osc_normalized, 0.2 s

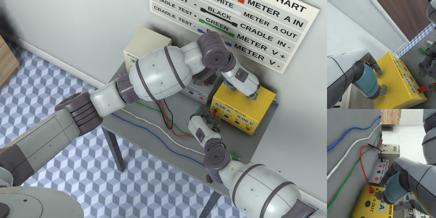R 696 -118 85, 84 -7 -54, 13 99 6, 6, tips 21 40 153, 24 77 154, 9 54 93. L 801 -169 145, 27 -1 -96, 1 100 -1, 18, tips 21 -32 152, 22 -88 154, 9 -54 90. Base. Camera 156 -221 1290, 36 20 -91, 49 -87 0

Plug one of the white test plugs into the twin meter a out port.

[-0.084, -0.061, 0.107, 0.011, 0.039, -0.107, 0.91, 0.000, 0.000, 0.000, 0.000, 0.000, 0.000, 0.000, 0.000, 0.000, 0.000, 0.000, 0.000, 0.000, 0.000, 0.000, 0.59, 0.000, 0.000, 0.000, 0.000, 0.000, 0.000, 0.000, 0.000, 0.000, 0.000, 0.000, 0.000]
